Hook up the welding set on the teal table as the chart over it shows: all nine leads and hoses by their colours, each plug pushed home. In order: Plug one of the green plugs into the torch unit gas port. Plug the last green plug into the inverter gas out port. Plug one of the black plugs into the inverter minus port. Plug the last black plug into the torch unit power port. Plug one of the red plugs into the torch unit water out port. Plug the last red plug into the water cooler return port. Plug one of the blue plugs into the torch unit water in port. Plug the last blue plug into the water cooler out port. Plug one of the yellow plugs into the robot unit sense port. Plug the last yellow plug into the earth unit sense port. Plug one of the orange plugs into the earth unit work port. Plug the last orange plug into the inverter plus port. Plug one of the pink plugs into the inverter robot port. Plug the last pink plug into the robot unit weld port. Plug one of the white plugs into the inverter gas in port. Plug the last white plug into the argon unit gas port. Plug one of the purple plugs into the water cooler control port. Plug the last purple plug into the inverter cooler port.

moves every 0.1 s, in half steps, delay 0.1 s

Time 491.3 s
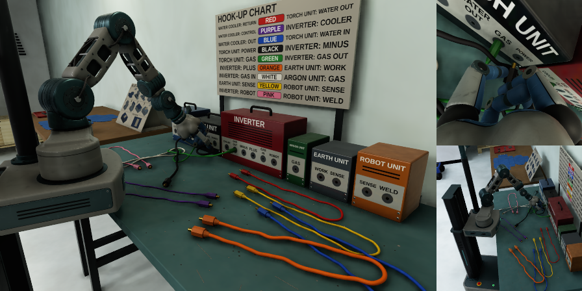C516 R487581539558575532549499413018t500485655i486500624m500522660r524500596e421472490

R506500515502518497500
hold
R504500505
hold
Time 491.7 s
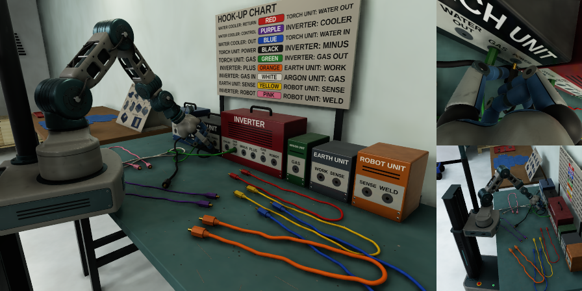C516 R488581542563574525538500407018t500487653i486500624m500524660r524500596e419476494

hold
hold
hold
R502498505499508502500
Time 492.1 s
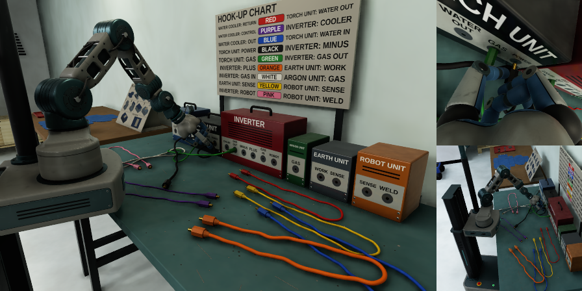C516 R488581542563574525538500407018t500487653i486500624m500524660r524500596e419476494

R501498510497512505500
R503498511497512505500
R506498510498512503500
Rt500498505
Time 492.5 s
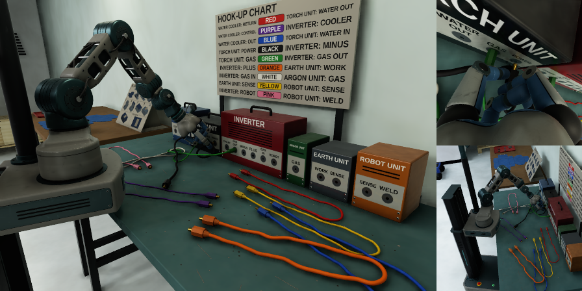C516 R488581542562576519531499405017t500489653i486500624m500525661r524500596e418477496

Rt500500504
Rt500499504
Rt500494505
Rt500489506
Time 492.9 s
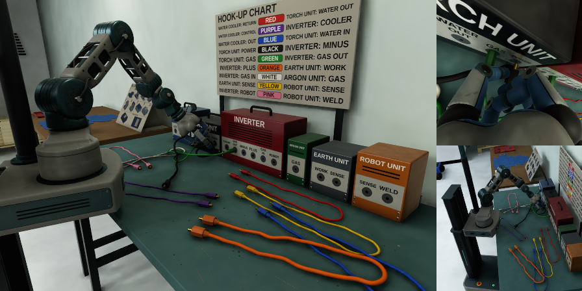C516 R487581542562576518529499404018t500488657i486500624m500525661r524500596e418477496

Rt500485506
hold
hold
hold
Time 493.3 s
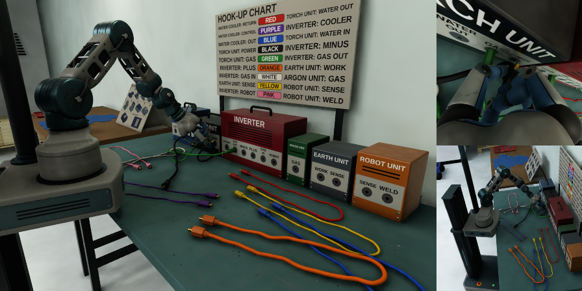C516 R487581541562577518529498404019t500483660i486500624m500521659r524500596e418477496

hold
hold
hold
hold
